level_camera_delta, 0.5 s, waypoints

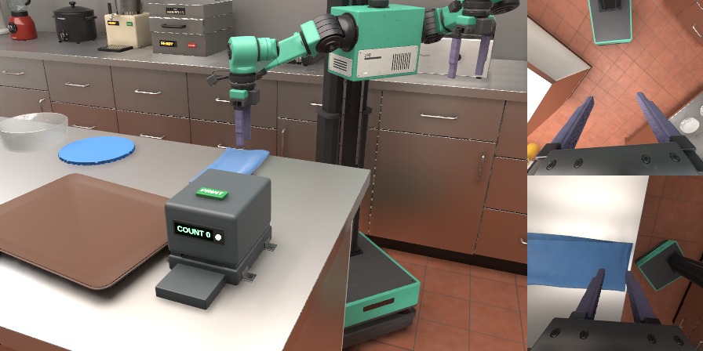R -54 432 1203, 0 100 1, 34 -1 94, 38. L 517 264 1232, 0 100 0, 92 0 40, 80. Camera 486, 0 41 91, 100 0 0

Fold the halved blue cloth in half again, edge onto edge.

R503535502499501500500 L500500500
